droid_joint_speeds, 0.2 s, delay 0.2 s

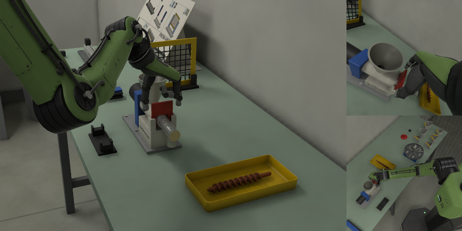R joints 2 28 105 -83 53, 471 -372 133, -1 2 -100, 67 -74 -2, 51, tips 15 2 124, 15 91 126, 6 44 73, -10 40 65. Torso joints 887. Camera -498 -746 615, 84 30 -45, 34 -94 1

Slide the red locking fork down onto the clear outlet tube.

[-0.16, 0.16, 0.67, -0.56, 0.14, 0.47, 0.000, 0.000, 0.000, 0.000, 0.000, 0.000, 0.000, 0.000, 0.000, 0.000, 0.000, 0.000, 0.000]
